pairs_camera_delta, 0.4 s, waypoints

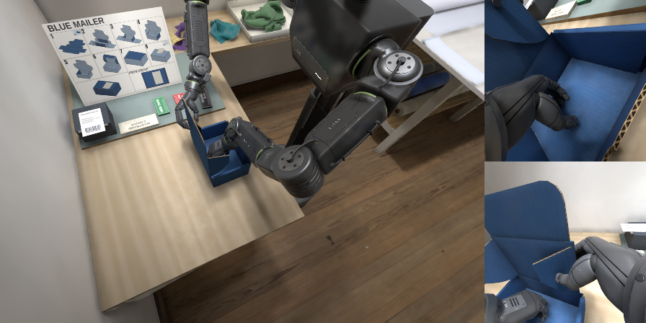R -175 -124 803, 29 92 26, -89 36 -29, 12, tips 12 26 103, 18 51 105, 3 51 104, -11 50 102, -23 50 92. L -86 -21 918, 9 47 88, 99 -10 -5, 32, tips 13 -18 104, 18 -63 105, 3 -62 106, -11 -62 102, -23 -63 92. Base. Camera 1597, 9 -48 -87

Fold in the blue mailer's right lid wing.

R: position x=-27 y=-50 z=+16 rotation rx=+1.9 ry=-6.8 rz=-11.9 grip=+17 thumb thumb_x=+1 thumb_y=-7 thumb_z=+1 index index_x=+0 index_y=+9 index_z=+0 middle middle_x=+0 middle_y=+8 middle_z=+1 ring ring_x=+0 ring_y=+9 ring_z=+0 little little_x=+0 little_y=+11 little_z=+0 | L: position x=+1 y=+7 z=+8 rotation rx=-0.3 ry=+1.0 rz=-0.8 grip=+10 thumb thumb_x=+0 thumb_y=+0 thumb_z=+0 index index_x=+0 index_y=-17 index_z=+0 middle middle_x=+0 middle_y=-3 middle_z=+1 ring ring_x=+0 ring_y=+0 ring_z=+0 little little_x=+0 little_y=+0 little_z=+0 | base forward=+0 left=+0 turn_left=+0.0
